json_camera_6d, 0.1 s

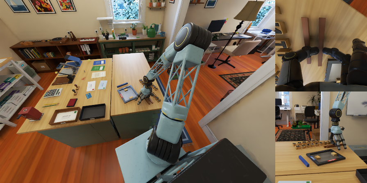R 87 77 1040, -6 70 71, -87 31 -39, 8, tips 0 -18 158, 30 106 172, 0 14 160, -30 101 173. Camera 847, 0 -68 -74
{"arm": {"position": [0.087, 0.077, 1.040], "rotation": [0.495, 0.640, -0.588, -0.867, 0.313, -0.388], "gripper": 0.008, "thumb": [0.000, -0.018, 0.158], "index": [0.030, 0.106, 0.172], "middle": [0.000, 0.014, 0.160], "ring": [-0.030, 0.101, 0.173]}}

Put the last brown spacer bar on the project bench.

{"arm": {"position": [0.087, 0.083, 1.047], "rotation": [0.493, 0.641, -0.589, -0.868, 0.314, -0.385], "gripper": 0.000, "thumb": [0.000, -0.015, 0.157], "index": [0.030, 0.106, 0.172], "middle": [0.000, 0.009, 0.158], "ring": [-0.030, 0.101, 0.173]}}
